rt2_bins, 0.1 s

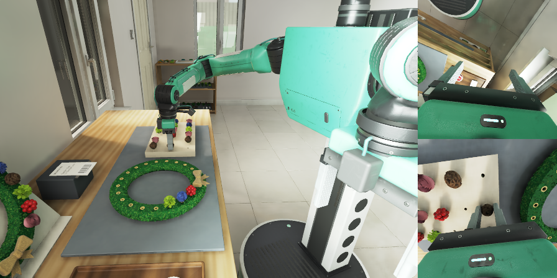R 518 -313 50, 0 0 -100, 24 97 0, 28. L 417 401 253, 0 0 -100, 0 100 0, 110. Base. Camera 677 544 485, -32 -84 -43, -94 35 1

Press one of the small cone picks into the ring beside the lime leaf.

0 128 128 129 128 128 128 255 128 128 128 128 128 128 0 128 128 128
